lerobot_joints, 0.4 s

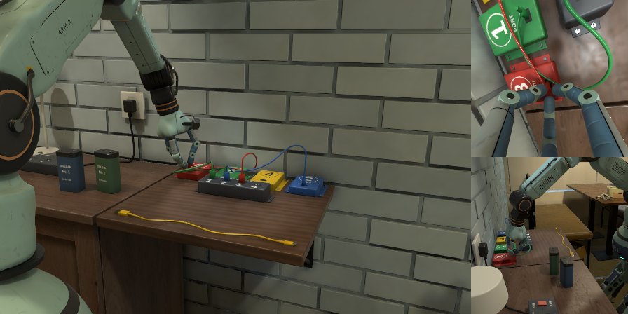R joints -3 41 78 -20 43 -107, 615 -25 849, 18 -22 -96, -54 80 -28, 10, tips 0 -13 147, 12 6 146, -12 6 147. Torso joints 229. Base. Camera -418 -411 1159, 94 22 -26, 23 -97 1
{"j1.pos": -2.9, "j2.pos": 41.2, "j3.pos": 78.3, "j4.pos": -20.4, "j5.pos": 42.6, "j6.pos": -107.3, "grip.pos": 7, "thumb_x.pos": 0.0, "thumb_y.pos": -12.9, "thumb_z.pos": 146.6, "index_x.pos": 11.7, "index_y.pos": 6.4, "index_z.pos": 146.4, "middle_x.pos": -11.7, "middle_y.pos": 6.5, "middle_z.pos": 146.6, "t1.pos": 228.6, "forward.pos": 0.0, "left.pos": 0.0, "turn_left.pos": 0.0}

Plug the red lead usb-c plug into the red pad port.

{"j1.pos": -2.6, "j2.pos": 41.8, "j3.pos": 78.2, "j4.pos": -19.9, "j5.pos": 42.4, "j6.pos": -107.8, "grip.pos": 8, "thumb_x.pos": 0.0, "thumb_y.pos": -13.0, "thumb_z.pos": 146.8, "index_x.pos": 11.8, "index_y.pos": 6.6, "index_z.pos": 146.4, "middle_x.pos": -11.6, "middle_y.pos": 6.4, "middle_z.pos": 146.6, "t1.pos": 228.4, "forward.pos": 0.0, "left.pos": 0.0, "turn_left.pos": 0.0}
